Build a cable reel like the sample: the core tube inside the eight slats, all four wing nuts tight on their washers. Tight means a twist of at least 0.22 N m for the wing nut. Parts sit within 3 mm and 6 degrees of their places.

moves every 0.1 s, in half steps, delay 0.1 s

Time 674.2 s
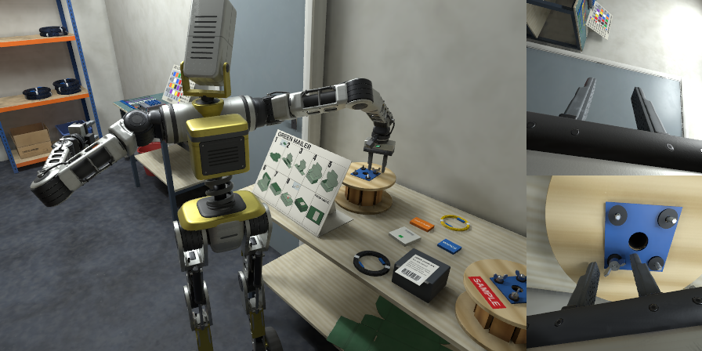C526 R613662597500600500408500539043e575569548 L330614605506500600500400500050e351614483

R500500500500460500500
hold
hold
R500500500500500500460
R500500500500500500460
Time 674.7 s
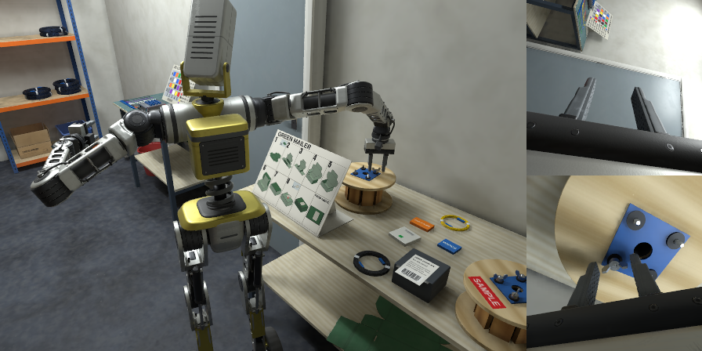C526 R613662597500600500401500512043e575571546 L330614605506500600500400500050e351614483

R500500500500500500460
R500500500500500500490
R500500500500508500490
R500502500500544500490
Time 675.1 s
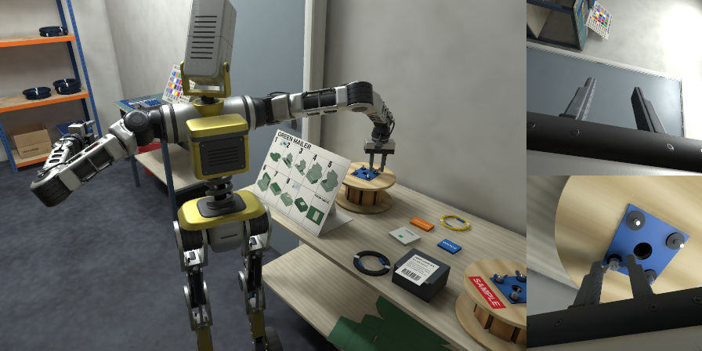C526 R613662597500600500401500512033e575571546 L330614605506500600500400500050e351614483

R500502500500582500500
R500502500500602500500
R500502500500606500500
R500502500500606500500
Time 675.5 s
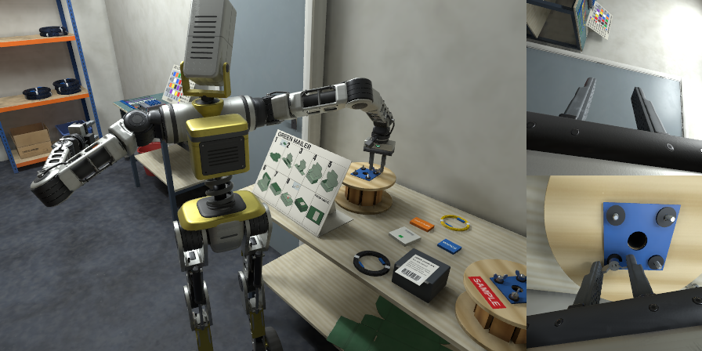C526 R612662597500600500419500559033e575569548 L330614605506500600500400500050e351614483

R500502500500606500500
R500502500500606500500
R500502500500606500500
R500502500500606500500
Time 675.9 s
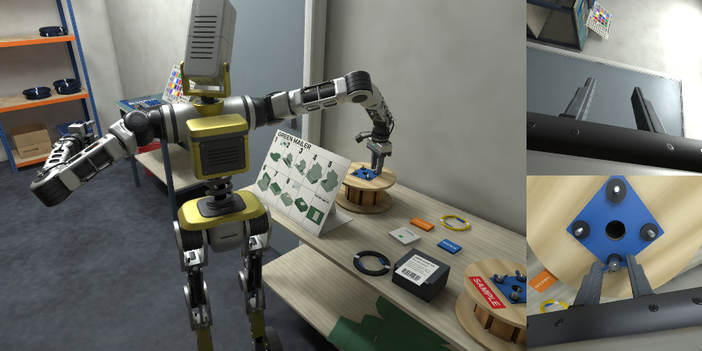C526 R612662597500600500484500599033e575564552 L330614605506500600500400500050e351614483

R500502500500606500500
R500502500500606500500
R500502500500606500500
R500502500500606500500e495480537
